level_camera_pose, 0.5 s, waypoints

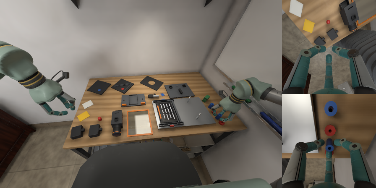R 489 552 348, 0 100 0, 91 0 -41, 30, tips 0 -22 146, 20 12 146, -20 12 147. L -321 367 267, 17 98 2, 98 -18 10, 20, tips 0 18 147, 16 -9 147, -15 -9 147. Base. Head -6 46. Camera 1365, 0 72 70, 100 0 0
R622638337500600500591500459030t500500500i500500500m500500500 L420592317517598502598482510020t500500500i500500500m500500500 B500500500 E500500

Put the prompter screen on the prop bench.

R622637337500600500591500459042t500494501i504502500m495503500 L420592317518598502598482510020m500501500 E500499
